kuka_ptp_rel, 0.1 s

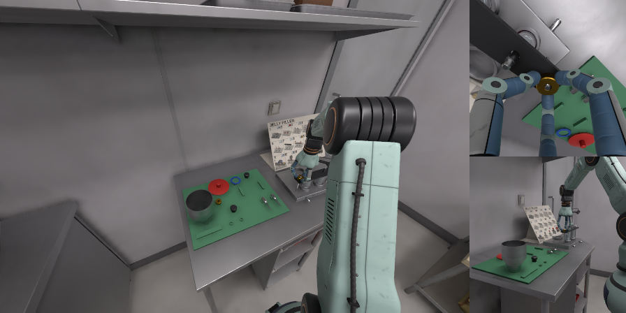R joints 46 27 91 7 57 -143, 365 -378 135, 0 0 -100, -6 100 0, 23, tips 0 -19 146, 17 9 146, -18 10 146. Torso joints 280. Base. Camera 48 167 665, 70 -39 -60, -49 -87 0

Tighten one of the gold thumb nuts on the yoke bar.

PTP_REL {A1 0.01, A2 0.06, A3 -0.07, A4 -0.02, A5 -0.03, A6 9.25}
GRIP(8.4)
